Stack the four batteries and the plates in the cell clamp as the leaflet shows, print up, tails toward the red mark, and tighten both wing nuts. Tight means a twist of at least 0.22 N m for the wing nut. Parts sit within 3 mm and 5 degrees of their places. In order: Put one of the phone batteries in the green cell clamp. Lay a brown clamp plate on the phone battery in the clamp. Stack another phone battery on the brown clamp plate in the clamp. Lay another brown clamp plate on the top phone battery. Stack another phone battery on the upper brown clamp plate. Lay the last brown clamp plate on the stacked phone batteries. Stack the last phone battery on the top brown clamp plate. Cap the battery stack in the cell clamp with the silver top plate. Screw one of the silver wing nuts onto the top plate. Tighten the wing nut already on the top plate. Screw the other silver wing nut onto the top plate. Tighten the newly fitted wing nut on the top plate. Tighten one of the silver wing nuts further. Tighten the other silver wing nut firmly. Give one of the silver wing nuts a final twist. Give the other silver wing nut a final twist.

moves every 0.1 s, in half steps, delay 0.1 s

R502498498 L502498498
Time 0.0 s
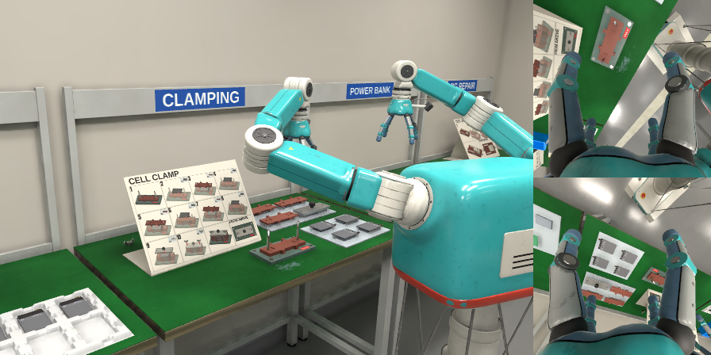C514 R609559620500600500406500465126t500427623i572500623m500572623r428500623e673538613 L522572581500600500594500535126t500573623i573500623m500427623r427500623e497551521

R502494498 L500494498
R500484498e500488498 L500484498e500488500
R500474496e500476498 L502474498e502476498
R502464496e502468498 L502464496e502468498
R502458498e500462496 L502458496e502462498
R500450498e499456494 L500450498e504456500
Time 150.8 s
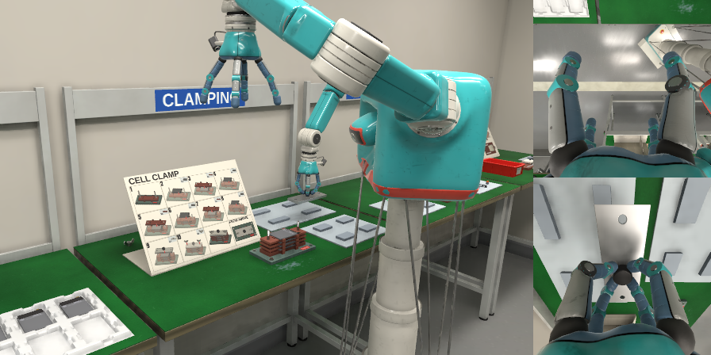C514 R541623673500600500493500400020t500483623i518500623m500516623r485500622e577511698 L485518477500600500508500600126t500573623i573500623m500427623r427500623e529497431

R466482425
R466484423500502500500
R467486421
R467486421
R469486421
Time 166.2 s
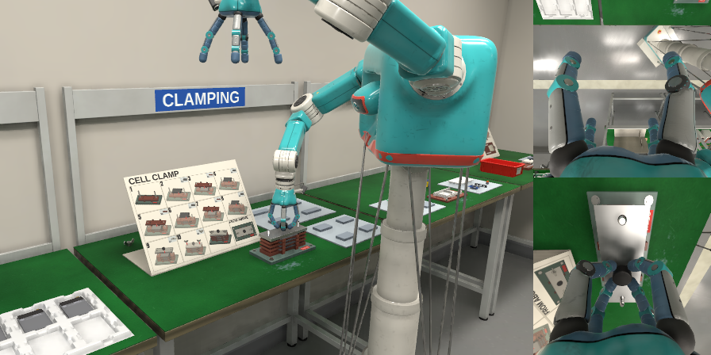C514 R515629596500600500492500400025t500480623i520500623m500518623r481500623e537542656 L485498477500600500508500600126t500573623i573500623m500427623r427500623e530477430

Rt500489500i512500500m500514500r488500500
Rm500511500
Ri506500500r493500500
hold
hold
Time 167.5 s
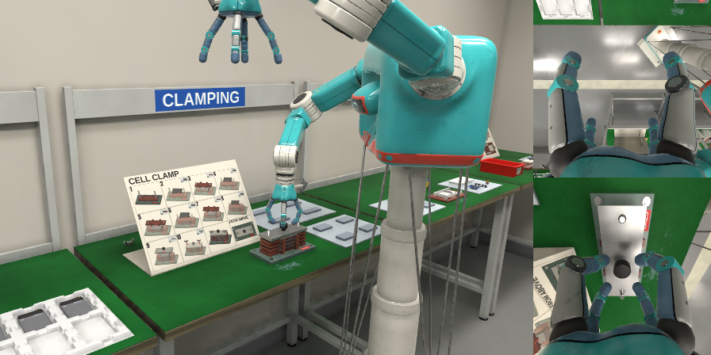C514 R515623596500600500492500400050t500469623i532500623m500532623r468500623e536539658 L485498477500600500508500600126t500573623i573500623m500427623r427500623e530477430

R502454502
R502476502
hold
R502496500
hold
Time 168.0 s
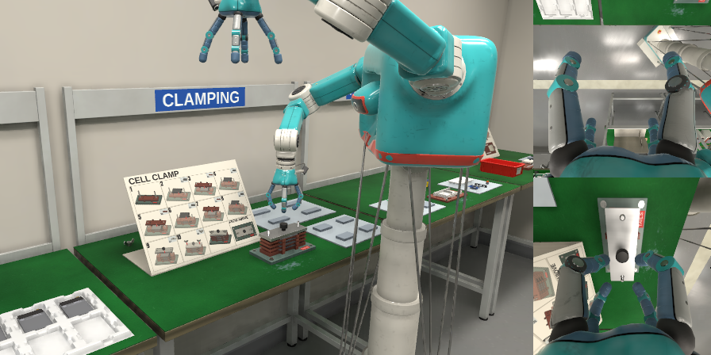C514 R515613596500600500492500400050t500469623i532500623m500532623r468500623e535534661 L485498477500600500508500600126t500573623i573500623m500427623r427500623e530477430

hold
B500500503
B499500511
B498500525
R504496498 L506496497 B497501538
L508496495 B497502548
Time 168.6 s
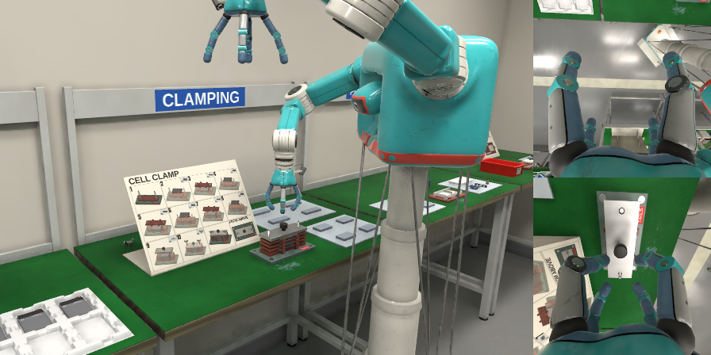C514 R513613593500600500497500400050t500469623i532500623m500532623r468500623e532534659 L489498473500600500503500600126t500573623i573500623m500427623r427500623e534477429

B496503556
R498498498 B495505565
B495506573
L504496500 B495509576
B495511577
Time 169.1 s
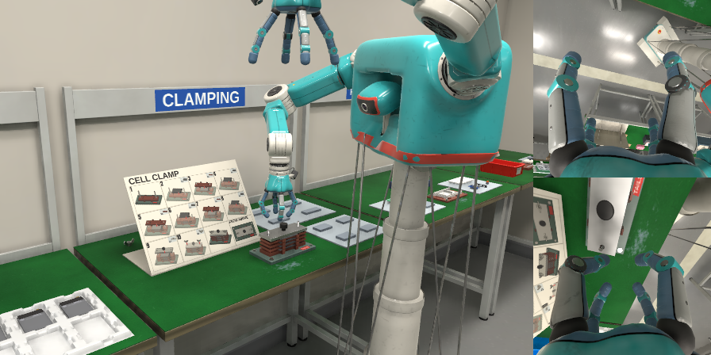C514 R509612575500600500519500402050t500469623i532500623m500532623r468500623e512534645 L512498452500600500481500598126t500573623i573500623m500427623r427500623e564477420

L500498500 B494514579
B494516574
B494518569
B494521560
B494523550
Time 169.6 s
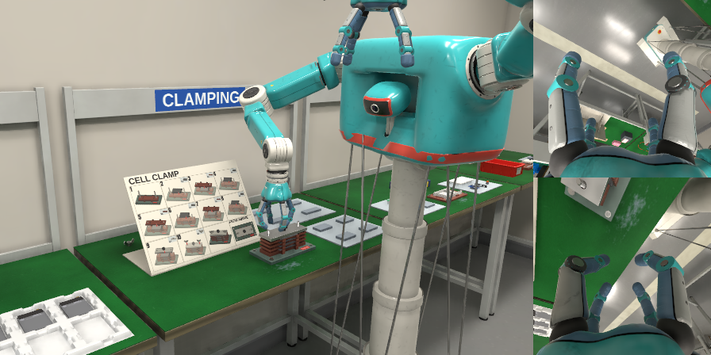C514 R507612553500600500544500410050t500469623i532500623m500532623r468500623e492534621 L543498436500600500456500590126t500573623i573500623m500427623r427500623e602477418

B494525540
B494527528
L500496502 B495528515
hold
R502496502 L500496502
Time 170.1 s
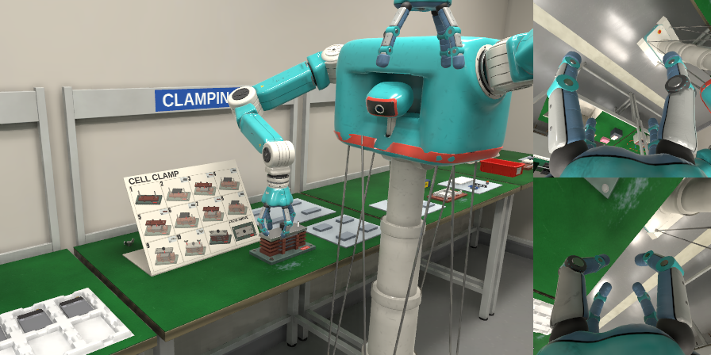C514 R507613543500600500554500416050t500469623i532500623m500532623r468500623e484534608 L555498431500600500446500584126t500573623i573500623m500427623r427500623e619477421

hold
hold
hold
hold
hold
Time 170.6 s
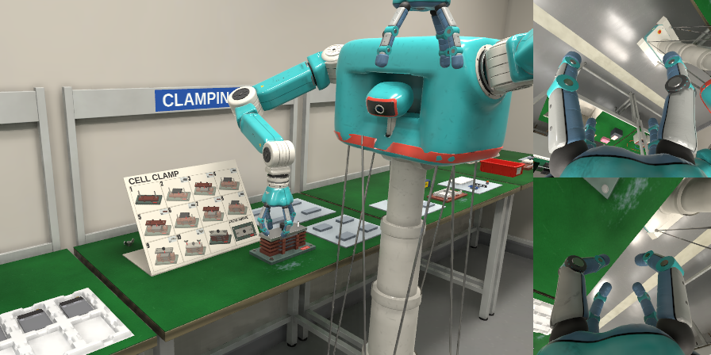C514 R507612544500600500553500416050t500469623i532500623m500532623r468500623e484534608 L555498431500600500446500584126t500573623i573500623m500427623r427500623e619477421

B499500498
B494500489
B482500477
L505496508 B473500462
B468497457
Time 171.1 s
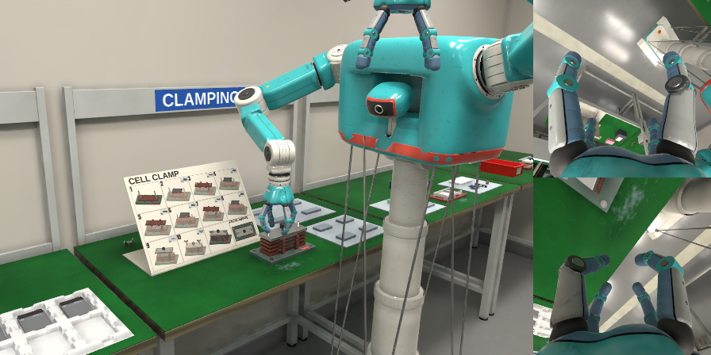C514 R510613551500600500547500412050t500469623i532500623m500532623r468500623e490534615 L549499435501600501453500588126t500573623i573500623m500427623r427500623e613477421

R506496503 B465496443
R500498500 L498498498 B467496433
B471496431
B477495442
B486494458
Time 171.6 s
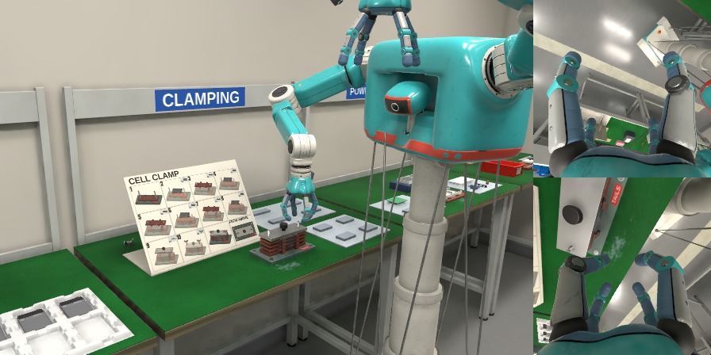C514 R526613574500600500532500405050t500469623i532500623m500532623r468500623e516534639 L546498453500600500468500595126t500573623i573500623m500427623r427500623e607477427

L506498495 B495492476
B499492500
R494500499 L494500499 B500492525
L508496497 B501492546
B502494557
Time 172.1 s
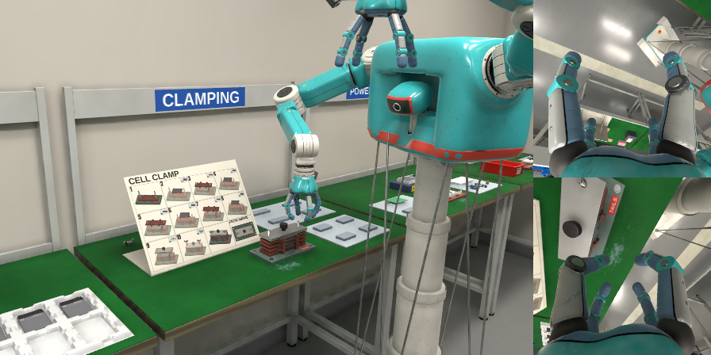C514 R528613574500600500533500406050t500469623i532500623m500532623r468500623e522534643 L548498453501600500467500594126t500573623i573500623m500427623r427500623e607477429

R504496500 L508496501 B502496564
L496500500 B502497567
B503498565
B504500554
B503502536
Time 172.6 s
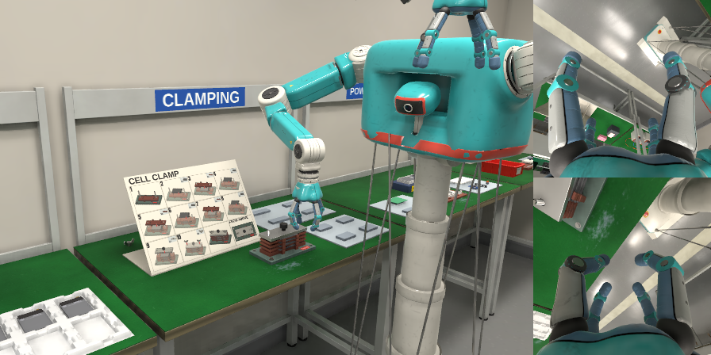C514 R529612554500600500553500415050t500469623i532500623m500532623r468500623e507534621 L577498442500600500447500585126t500573623i573500623m500427623r427500623e638477431

R500498502 B501504520
L498496502
R502496504 L500496504
hold
L502496502
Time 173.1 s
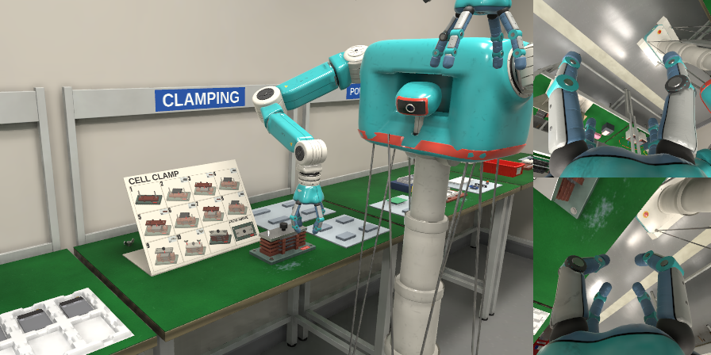C514 R529612550500600500557500418050t500469623i532500623m500532623r468500623e502534613 L582498440500600500443500582126t500573623i573500623m500427623r427500623e646477433

hold
hold
hold
hold
B502500501
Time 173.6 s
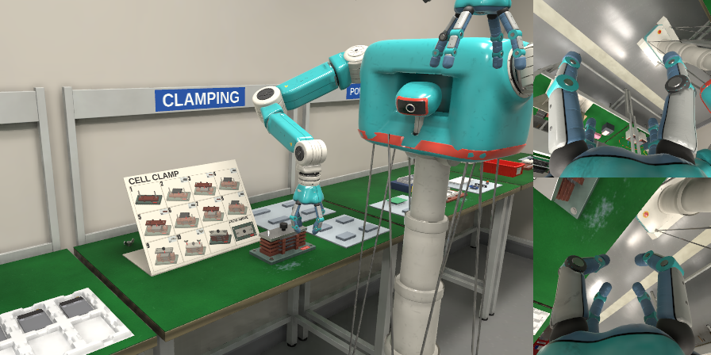C514 R529613550500600500557500418050t500469623i532500623m500532623r468500623e502534613 L582498440500600500442500582126t500573623i573500623m500427623r427500623e646477433

B511500508
B525500518
B537500522
L493504491 B540500521
B535499521
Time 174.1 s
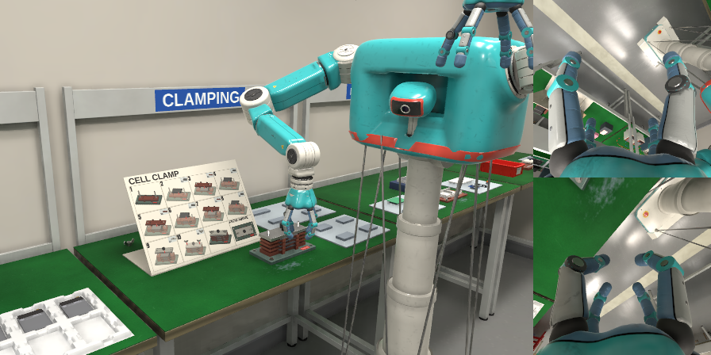C514 R521612536500600500563500422050t500469623i532500623m500532623r468500623e492534600 L581498429500600500437500578126t500573623i573500623m500427623r427500623e646477428

L507492509 B523500510
R509494507 B510501498
B510501496
B519501498
B528501498
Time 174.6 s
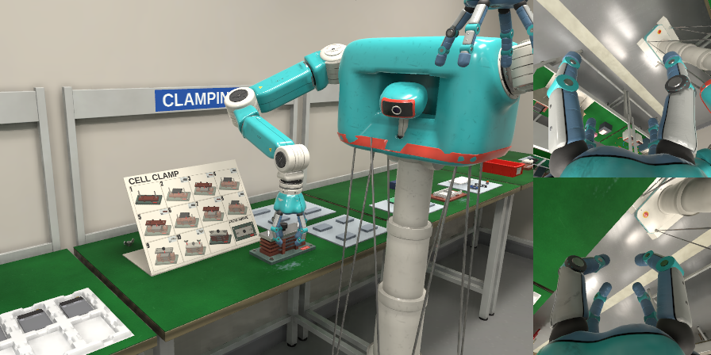C514 R514612528500600499566500425050t500469623i532500623m500532623r468500623e481534587 L579497424499600500434500575126t500573623i573500623m500427623r427500623e643477423

B537500495
B546500494
B553500494
L502496504 B558499494
B562499494
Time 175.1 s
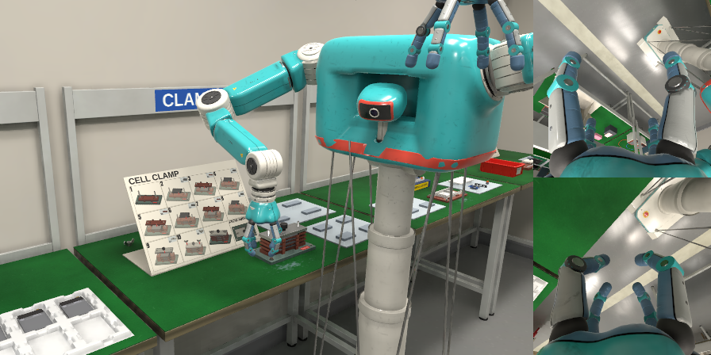C514 R495613510500600499566500425050t500469623i532500623m500532623r468500623e464534571 L560498406500600500434500575126t500573623i573500623m500427623r427500623e627477408

B566499494
B567498495
B565498495
B562498496
B558498498
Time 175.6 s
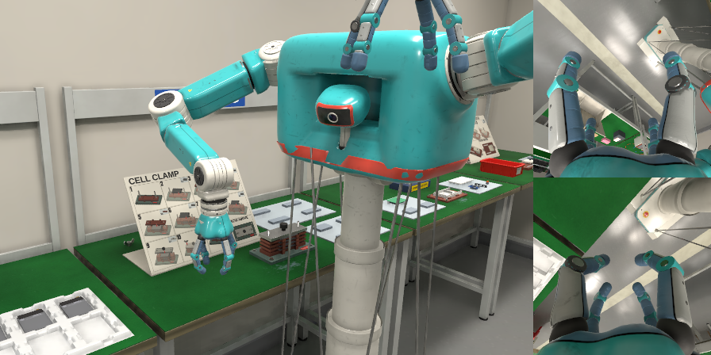C514 R468613486500600500566500425050t500469623i532500623m500532623r468500623e437534548 L531498382500600500434500575126t500573623i573500623m500427623r427500623e600477384

B552498499
B544498500
B535498502
B526498503
L509494507 B516498504
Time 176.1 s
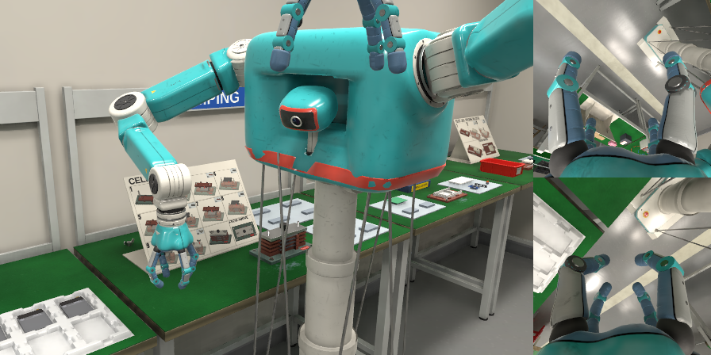C514 R449613471500600500565500424050t500469623i532500623m500532623r468500623e418534532 L512498366500600500435500576126t500573623i573500623m500427623r427500623e579477366

hold
hold
hold
hold
hold
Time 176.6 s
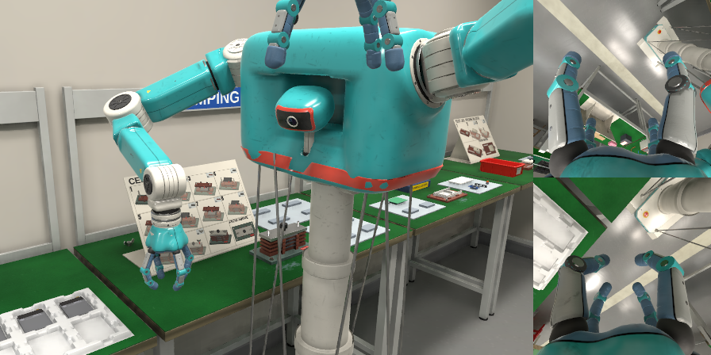C514 R448612469500600500566500424050t500469623i532500623m500532623r468500623e415534528 L512498365500600500434500575126t500573623i573500623m500427623r427500623e576477364

hold
hold
hold
hold
hold
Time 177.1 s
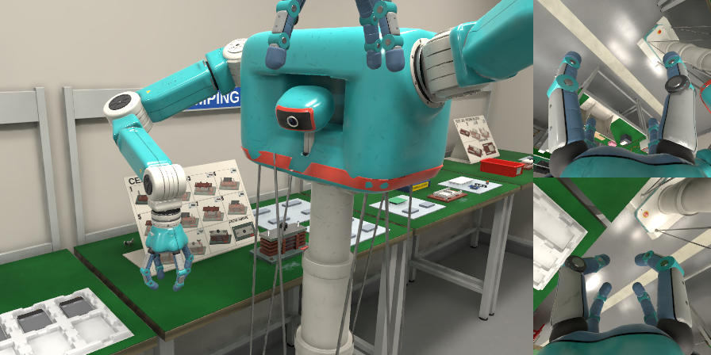C514 R448612469500600500566500425050t500469623i532500623m500532623r468500623e415534528 L512498365500600500434500575126t500573623i573500623m500427623r427500623e576477364

R491486513500502500500 B500500500
R481474530500506500500
R467460550500510500500
R459450567500512500500
R457448571500514500500
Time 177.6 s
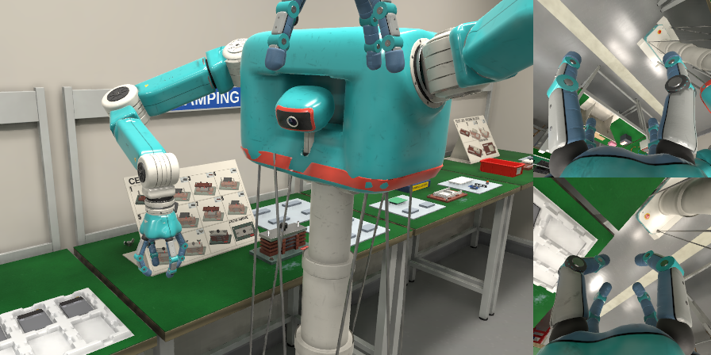C514 R443608475500600500562500422050t500469623i532500623m500532623r468500623e412530535 L512498364500600500434500575126t500573623i573500623m500427623r427500623e576477364

R457450571500514500500
R459452571500514500500
R461456572502514500500
R462456574502514500500
R466456574500514500500
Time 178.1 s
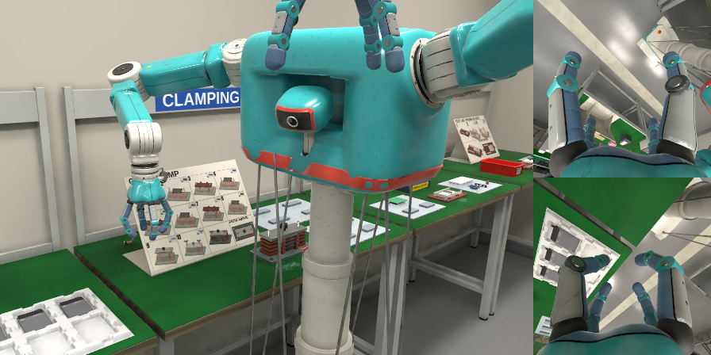C514 R430594496500600500550500413050t500469623i532500623m500532623r468500623e408516558 L512498364500600500434500575126t500573623i573500623m500427623r427500623e576477364

R466458574500514500500
R464460574500514500500
R464462578500514500500
R464460580502514500500
R467460582502516500500
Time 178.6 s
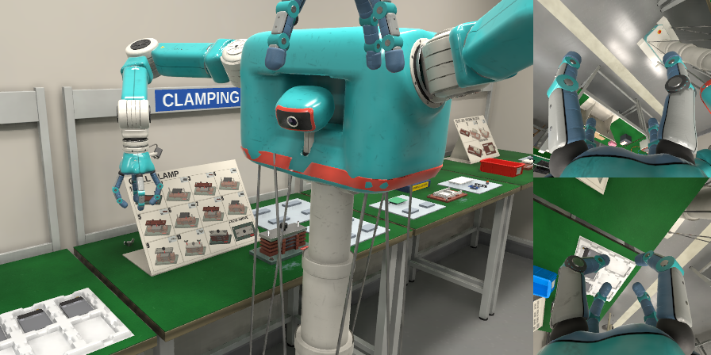C514 R420584517500600500538500407050t500469623i532500623m500532623r468500623e414500581 L512498364500600500434500575126t500573623i573500623m500427623r427500623e576477364

R469462582500516500500
R469464586500516500500
R471466588500516500500
R473468587500516500500
R473470587500516500500
